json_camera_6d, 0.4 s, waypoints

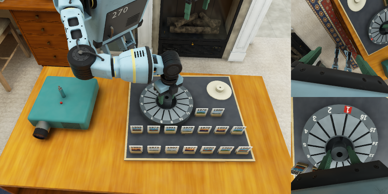R 91 6 951, 0 61 79, 85 -42 32, 47. L 221 -374 954, 0 60 80, -75 53 -40, 110. Base. Camera 818, 0 -60 -80
{"right": {"position": [0.091, 0.006, 0.951], "rotation": [-0.528, -0.676, 0.515, 0.849, -0.417, 0.324], "gripper": 0.047}, "left": {"position": [0.221, -0.374, 0.954], "rotation": [0.662, 0.597, -0.453, -0.750, 0.527, -0.400], "gripper": 0.110}, "base": [0.000, 0.000, 0.000]}

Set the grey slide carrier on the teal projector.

{"right": {"position": [0.091, -0.001, 0.940], "rotation": [-0.528, -0.676, 0.514, 0.849, -0.417, 0.323], "gripper": 0.037}, "left": {"position": [0.221, -0.373, 0.954], "rotation": [0.662, 0.597, -0.453, -0.750, 0.527, -0.401], "gripper": 0.110}, "base": [0.000, 0.000, 0.000]}
